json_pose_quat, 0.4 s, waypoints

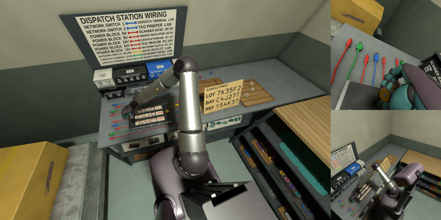R 500 253 45, -1 -1 -100, 43 90 -1, 31, tips 14 22 124, 23 68 125, 6 68 125, -10 43 56, -22 41 51. Base. Camera 10 132 772, 54 -18 -82, -32 -95 0
{"arm": {"position": [0.500, 0.253, 0.045], "rotation": [0.003, -0.220, -0.976, 0.005], "gripper": 0.031, "thumb": [0.014, 0.022, 0.124], "index": [0.023, 0.068, 0.125], "middle": [0.006, 0.068, 0.125], "ring": [-0.010, 0.043, 0.056], "little": [-0.022, 0.041, 0.051]}, "base": [0.000, 0.000, 0.000]}

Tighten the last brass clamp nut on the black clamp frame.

{"arm": {"position": [0.503, 0.250, 0.059], "rotation": [0.038, 0.227, -0.973, 0.012], "gripper": 0.034, "thumb": [0.014, 0.021, 0.124], "index": [0.023, 0.071, 0.125], "middle": [0.006, 0.070, 0.125], "ring": [-0.010, 0.041, 0.062], "little": [-0.022, 0.039, 0.056]}}
